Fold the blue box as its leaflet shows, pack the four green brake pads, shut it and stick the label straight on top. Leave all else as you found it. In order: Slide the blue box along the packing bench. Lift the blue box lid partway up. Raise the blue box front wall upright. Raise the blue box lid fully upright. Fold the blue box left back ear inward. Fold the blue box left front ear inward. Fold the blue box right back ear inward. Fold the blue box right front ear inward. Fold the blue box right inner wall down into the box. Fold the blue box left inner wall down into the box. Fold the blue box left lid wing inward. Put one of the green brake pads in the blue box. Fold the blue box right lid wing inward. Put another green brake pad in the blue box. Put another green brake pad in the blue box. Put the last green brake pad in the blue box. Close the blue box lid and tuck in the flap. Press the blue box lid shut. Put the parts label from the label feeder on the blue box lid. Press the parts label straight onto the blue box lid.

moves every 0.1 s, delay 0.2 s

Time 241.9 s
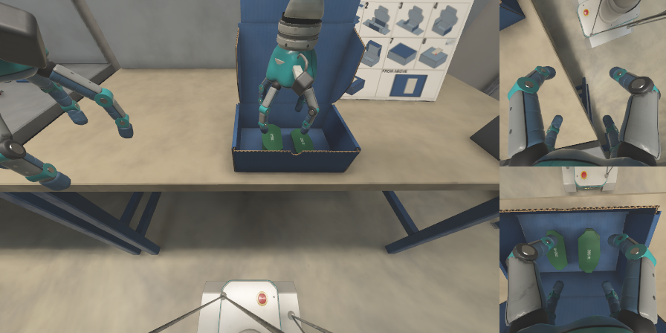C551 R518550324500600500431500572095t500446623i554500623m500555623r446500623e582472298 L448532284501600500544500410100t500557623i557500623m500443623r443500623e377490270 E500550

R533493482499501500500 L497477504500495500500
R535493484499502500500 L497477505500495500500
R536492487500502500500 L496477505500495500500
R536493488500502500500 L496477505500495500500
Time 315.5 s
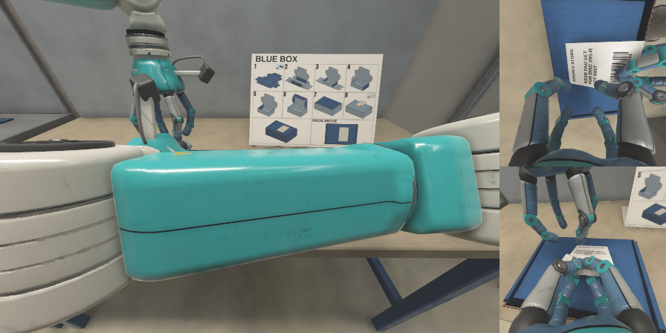C537 R468541309481542589568571481000t500495623i506500623m500506623r494500622e549522274 L461537326500599488571491430050t500531623i531500623m500468623r468500623e403477289 E500536

L512497499
L504498499
hold
L500498499
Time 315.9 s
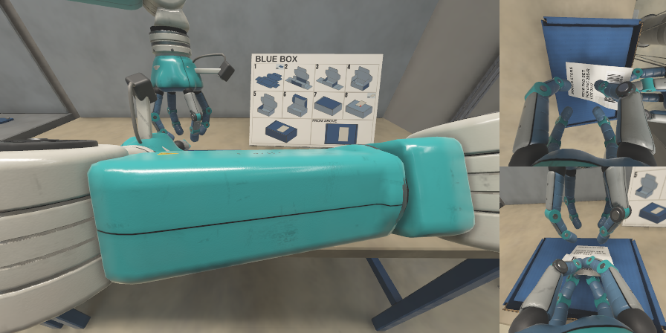C537 R467541309484542589568571479000t500495623i506500623m500506623r494500622e547522274 L468536325500599483571488431050t500531623i531500623m500468623r468500623e409477292 E500536

hold
Rm500477484
R500498499500499500500 L500500499
R501498499500498500500r526500479 L500502498499500500500
R501500498500498500500 L500504497498500500500
R501502498 L500504497
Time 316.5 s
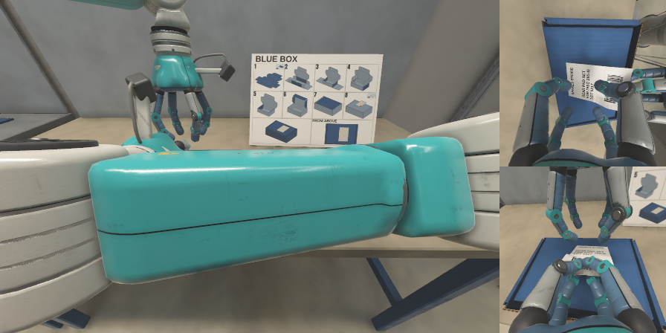C537 R467541309483542589568571479000t500495623i506500623m500506623r494500622e548522274 L468536325500599483571488431050t500531623i531500623m500468623r468500623e410477292 E500536

R501504497m500478484 L500504497499500500500
R500504497 L500504497499500500500
R500504497 L500504497498500500500
R500504497 L500504498
